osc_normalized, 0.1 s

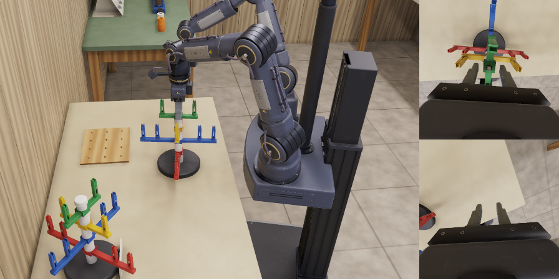R 455 -306 152, 0 0 -100, -16 -99 0, 33. L 415 68 236, 1 0 -100, 12 -99 0, 48. Base. Camera 164 1361 1071, 9 -81 -59, -99 -13 3

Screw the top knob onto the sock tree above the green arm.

[0.000, 0.000, 0.000, 0.000, 0.000, 0.000, 0.41, 0.000, 0.002, 0.095, 0.000, 0.000, 0.000, 0.12, 0.000, 0.000, 0.000]
